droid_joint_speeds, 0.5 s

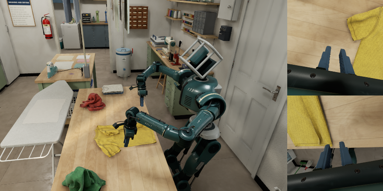R joints 99 60 -98 118 103 -72 55, 404 -180 1014, 3 32 -95, 1 -95 -32, 22. L joints 80 43 -70 83 75 -93 38, 571 258 1015, 19 -1 -98, 0 -100 2, 22. Torso joints 420. Base. Camera 639 1155 1790, -16 -88 -46, -99 17 2

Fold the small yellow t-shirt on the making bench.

[-0.02, 0.09, 0.01, 0.06, 0.04, 0.00, -0.04, 0.80, 0.01, -0.03, -0.01, -0.11, -0.04, 0.02, -0.08, 0.80, 0.000, 0.000, 0.000, 0.000]
